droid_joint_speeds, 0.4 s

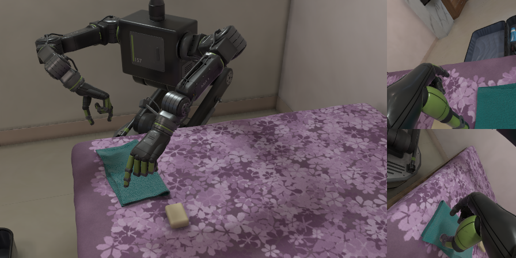R joints 92 11 -81 67 -56 80 87, 483 69 115, 20 26 -94, -79 61 0, 27, tips 15 18 124, 15 76 125, 6 43 74, -10 40 66, -21 39 59. L joints -53 139 28 72 131 -23 0, 656 358 110, 16 -4 -99, -98 13 -16, 72, tips 15 13 123, 15 -105 123, 6 -44 74, -10 -41 66, -22 -40 59. Torso joints 12. Camera 1399 933 861, -74 -41 -54, -49 87 1

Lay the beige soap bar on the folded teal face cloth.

[0.02, 0.26, 0.03, 0.41, 0.03, -0.04, 0.16, 0.72, 0.000, 0.000, 0.000, 0.000, 0.000, 0.000, 0.000, 0.000, 0.000, 0.000, 0.000, 0.000, 0.000, 0.000, 0.000, 0.12, 0.02, -0.31, 0.01, -0.04, 0.12, 0.73, 0.25, 0.000, 0.000, 0.000, 0.000, 0.000, 0.000, 0.000, 0.000, 0.000, 0.000, 0.000, 0.000, 0.000, 0.000, 0.000, -0.002]
